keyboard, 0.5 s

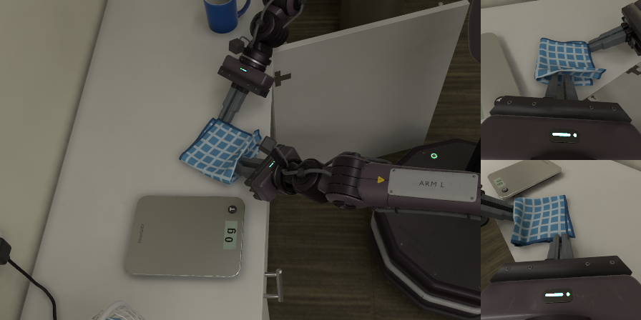R -112 987 763, -50 58 -65, -79 0 61, 4. L -75 987 628, -66 54 52, 62 0 78, 12. Camera 1734, -7 84 55, 100 8 0

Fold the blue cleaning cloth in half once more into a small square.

R> a9 f3 w1 z3
